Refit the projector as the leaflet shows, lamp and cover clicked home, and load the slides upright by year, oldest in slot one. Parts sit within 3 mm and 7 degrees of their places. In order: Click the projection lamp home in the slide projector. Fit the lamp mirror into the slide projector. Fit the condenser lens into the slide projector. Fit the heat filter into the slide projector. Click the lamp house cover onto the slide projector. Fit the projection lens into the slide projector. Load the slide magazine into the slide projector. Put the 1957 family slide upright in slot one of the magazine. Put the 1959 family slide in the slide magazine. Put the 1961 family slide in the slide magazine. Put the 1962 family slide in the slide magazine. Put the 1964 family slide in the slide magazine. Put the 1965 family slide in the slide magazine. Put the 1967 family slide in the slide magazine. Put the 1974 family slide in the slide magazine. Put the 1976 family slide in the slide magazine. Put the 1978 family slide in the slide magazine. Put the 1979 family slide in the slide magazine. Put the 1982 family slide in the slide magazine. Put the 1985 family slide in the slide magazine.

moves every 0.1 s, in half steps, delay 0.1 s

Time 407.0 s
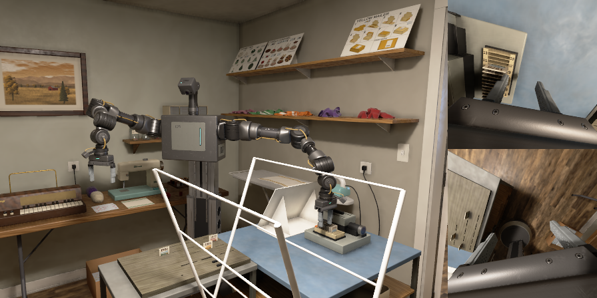C508 R352595627500600500405500530110e330509681 L620648623501600499418500443056e600545671

L389500449
L387500454
L385500463
L382500468e476498455
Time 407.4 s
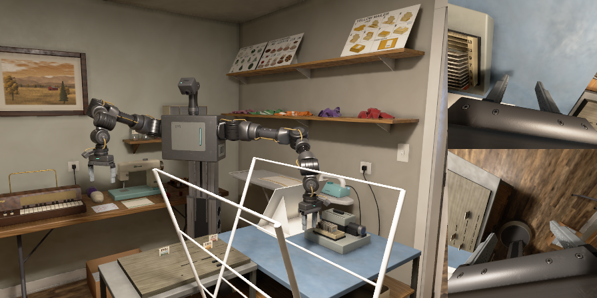C508 R352595627500600500405500530110e330509681 L595648612501600499418500443056e595545663

L379500479500502500500
L378498488
L379500500
L381500507
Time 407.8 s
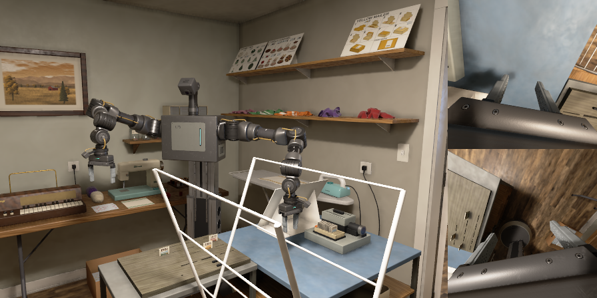C508 R352595627500600500405500530110e330509681 L574648608501600499417500444056e591545657

L380500516501500502500
L380500525
L384500532
L385500535e457508454
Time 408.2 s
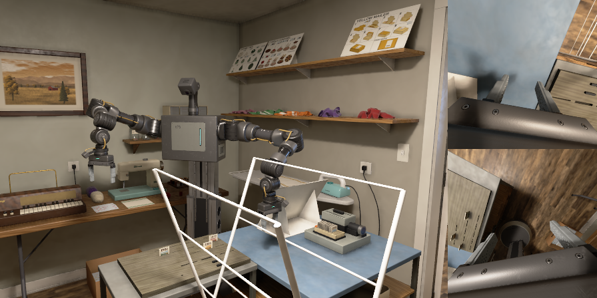C508 R352595627500600500405500530110e330509681 L547648612500600499417500444056e584548647

L384500538e449506448
L384500538
L385500540
L382500539
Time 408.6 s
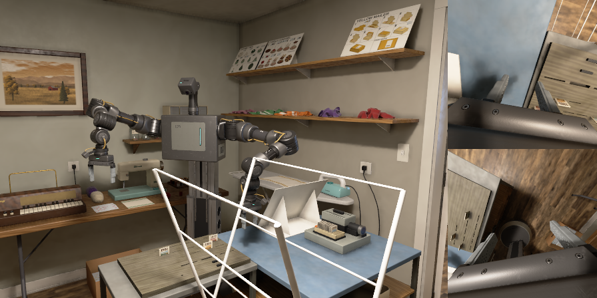C508 R352595627500600500405500530110e330509681 L525648620500600499417500444056e572550637

L382500539502502499500
L384500538
L388506537e399518446
L397516534501500502500e398520457
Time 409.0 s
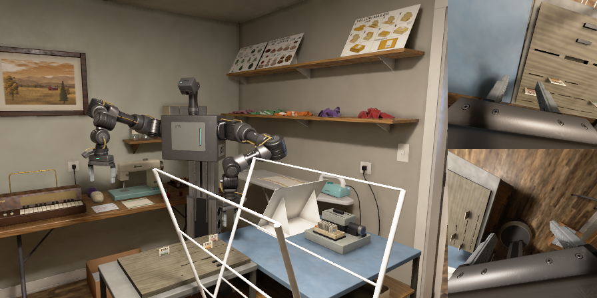C508 R352595627500600500405500530110e330509681 L501648628501600500417501444056e553554625

L420534527e417532472
L449550517
L478552509
L493542504
